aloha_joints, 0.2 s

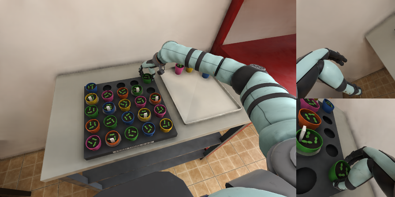R joints 62 49 -58 74 96 -56 3, 605 -190 60, 0 0 -100, 74 68 0, 44, tips 13 10 104, 17 67 105, 3 66 105. L joints 40 94 -19 128 101 -97 94, 428 350 263, 0 0 -100, -97 -26 0, 68, tips 13 1 105, 18 -80 106, 3 -80 106. Torso joints 293. Base. Head -18 48. Camera 107 -23 554, 58 -21 -79, -31 -95 2
[0.700, 1.638, -0.331, 2.228, 1.755, -1.696, 1.632, 0.85, 0.013, 0.001, 0.105, 0.018, -0.080, 0.106, 0.003, -0.080, 0.106, 1.076, 0.855, -1.011, 1.288, 1.676, -0.972, 0.059, 0.54, 0.013, 0.010, 0.104, 0.017, 0.067, 0.105, 0.003, 0.066, 0.105, 0.293, 0.000, 0.000, 0.000, -0.312, 0.837]

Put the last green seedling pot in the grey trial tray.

[0.700, 1.638, -0.331, 2.228, 1.755, -1.696, 1.632, 0.85, 0.013, 0.001, 0.105, 0.018, -0.080, 0.106, 0.003, -0.080, 0.106, 1.076, 0.855, -1.011, 1.288, 1.676, -0.972, 0.058, 0.62, 0.013, 0.007, 0.104, 0.017, 0.071, 0.105, 0.003, 0.070, 0.106, 0.293, 0.000, 0.000, 0.000, -0.311, 0.837]
